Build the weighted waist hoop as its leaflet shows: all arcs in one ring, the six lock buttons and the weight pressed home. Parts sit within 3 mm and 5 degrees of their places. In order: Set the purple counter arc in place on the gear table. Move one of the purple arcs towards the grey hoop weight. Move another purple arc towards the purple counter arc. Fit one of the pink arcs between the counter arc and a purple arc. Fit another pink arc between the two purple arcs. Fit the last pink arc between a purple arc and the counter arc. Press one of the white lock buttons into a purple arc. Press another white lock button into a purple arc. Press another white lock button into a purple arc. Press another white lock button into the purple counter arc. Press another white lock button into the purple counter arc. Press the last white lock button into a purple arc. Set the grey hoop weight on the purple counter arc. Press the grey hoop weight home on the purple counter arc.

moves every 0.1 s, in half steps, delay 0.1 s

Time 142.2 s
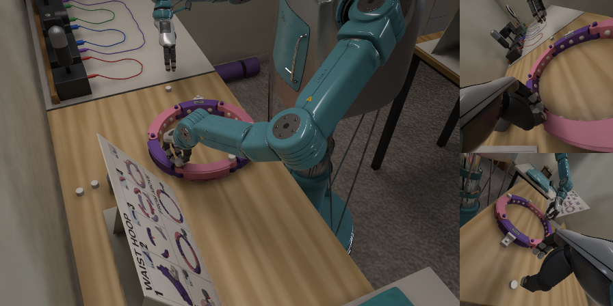C545 R451692554500600502510502400052t515513625i521580625m504581626e508652608 L465709457503600501571498430009t516465624i521446624m503438626e531633395

L500506500
L500506500
hold
Lt501483494i499508497m502511495
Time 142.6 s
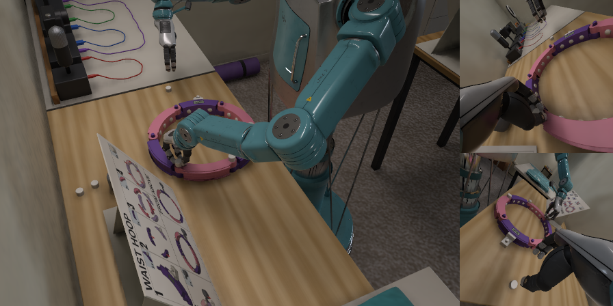C545 R451692554500600502510502400052t515513625i521580625m504581626e508652608 L465709457503600501571499430009t516466624i521446624m503438626e531633395

Lt502480492i499509496m502512494
Lt502478491i499511495m502513494
hold
Lt502477491m501514494
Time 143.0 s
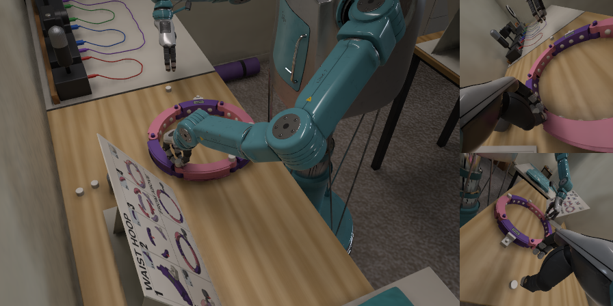C545 R451692554500600502510502400052t515513625i521580625m504581626e508652608 L465709457503600501571499430008t516465624i521446623m504438626e531634395

Lt501488496i499505498m500507497
Lt500501500i500499500m500501500
Lm500499500
Lt500501500i500498500m501498500
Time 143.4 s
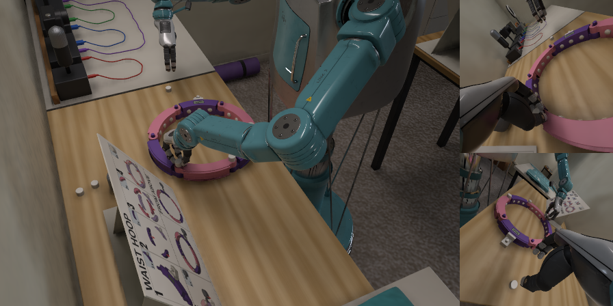C545 R451692554500600502510502400052t515513625i521580625m504581626e508652608 L465709457503600501571499430010t516467624i521445624m503438626e531634395

Lt500501500i500498500m500497500
Lt500502500i500497500m500497500
Lt500508500i500488501m500492500
Li500485501m501491500
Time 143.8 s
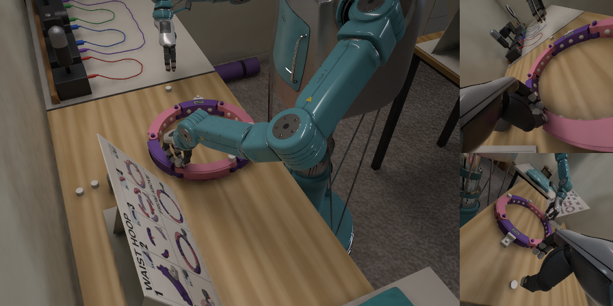C545 R451692554500600502510502400052t515513625i521580625m504581626e508652608 L465710457503600501571498430014t516469624i521443623m503436625e531634395

Li499486501m501492500
Lt499502500i500495501m501494501
Li500500501m501496501
hold
Li500502500
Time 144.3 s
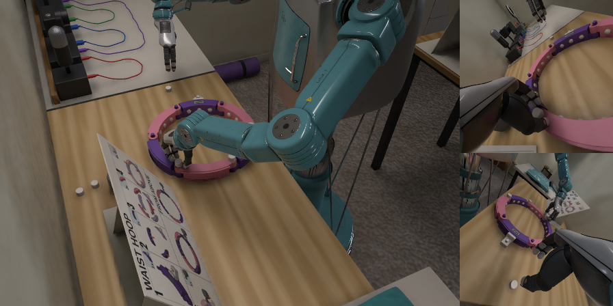C545 R451692554500600502510502400052t515513625i521580625m504581626e508652608 L465710457503600501571498430032t515476624i521429625m505428625e531634395

Li500502500m500499501
hold
L500500500m499500501
L500490500
L500480500m499501501
L497476497499500503500i500499500m500503500
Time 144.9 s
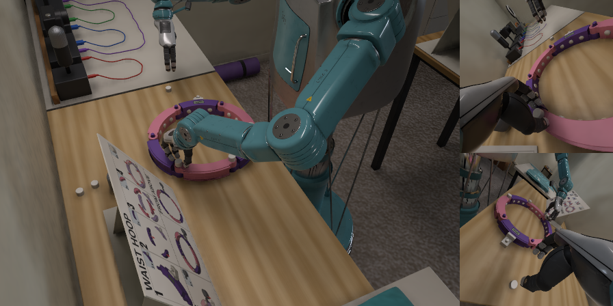C545 R451692554500600502510502400052t515513625i521580625m504581626e508652608 L465708457503600501571498430031t515476624i521431625m504427626e531633395

L494482496499500504500
L495490497499500504500m500502499
L498496501
hold
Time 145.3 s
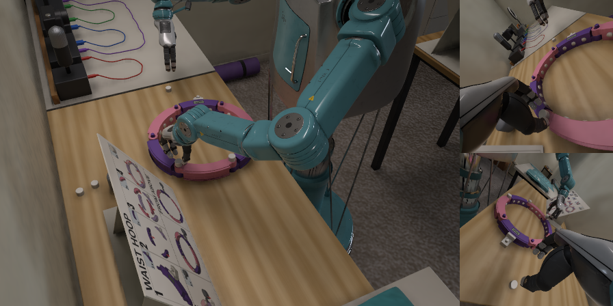C545 R451692554500600502510502400052t515513625i521580625m504581626e508652608 L464705456501600500571500430030t515476624i521430625m504430625e531632394

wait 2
Lt500496500i500505500m500505500
hold
Li500505500m500505500
Lt500497500i500506500m500505500
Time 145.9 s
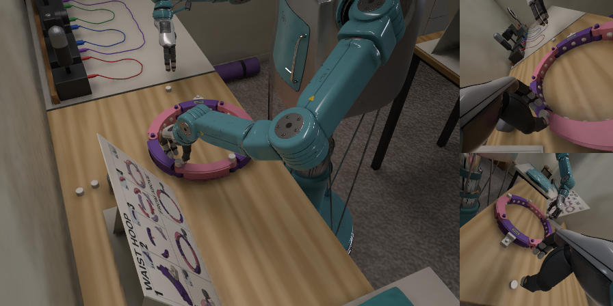C545 R451692554500600502510502400052t515513625i521580625m504581626e508652608 L464705456501600500571500430026t515474624i521432626m504433625e531632394

Lt500497500i500505500m500505500
Lt500497500i500506500m500505500
Lt500496500i500506500m500505500
Lt500496500i500506500m500505500
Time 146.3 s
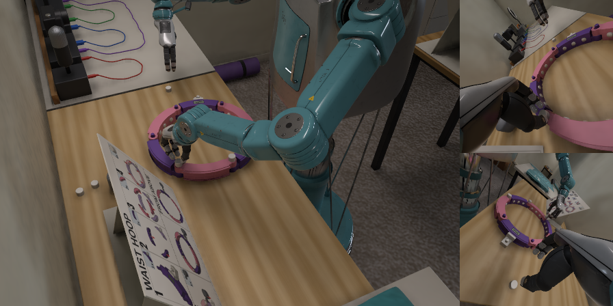C545 R451692554500600502510502400052t515513625i521580625m504581626e508652608 L464705456501600500571500430015t515470624i521440626m504440625e531632394

Lt500496500i500506500m500505500
Lt500496500i500506500m500505500
Lt500496500m500505500
Lt500496500m500504500
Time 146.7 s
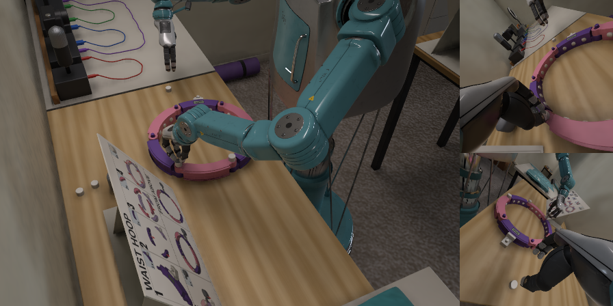C545 R451692554500600502510502400052t515513625i521580625m504581626e508652608 L464705456501600500571500430004t515465624i521446626m504445625e531632394

Lt500496500i500502499
Lt500496500
Lt500496500
Lt500498500i500501500
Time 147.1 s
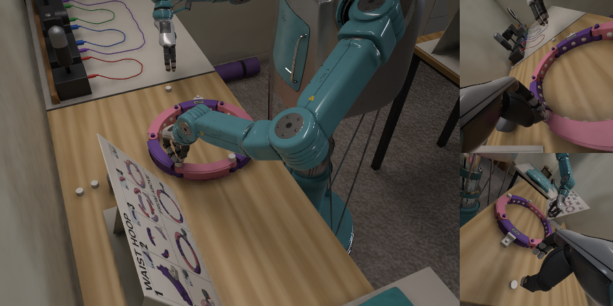C545 R451692554500600502510502400052t515513625i521580625m504581626e508652608 L464705456501600500571500430000t515461624i521449625m504449625e531632394

Lt500494498i499505498m500503499
Lt501485494i499512495m501505497
L500504500t503476489i498517492m501508496
L501508497t502483493i499512495m500505497
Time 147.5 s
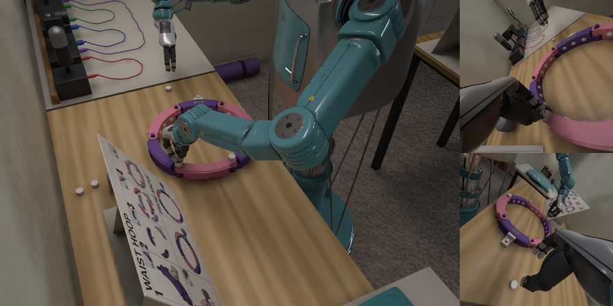C545 R451692554500600502510502400052t515513625i521580625m504581626e508652608 L464705456501600500571500430000t515459624i521450625m504451625e531632394

L502510499t501492497i498506497m500501499
L500510500t501500500i499501500m500499501
L500514500t502492496i498507497m500502499
L501518497t503481492i498514494m500505498
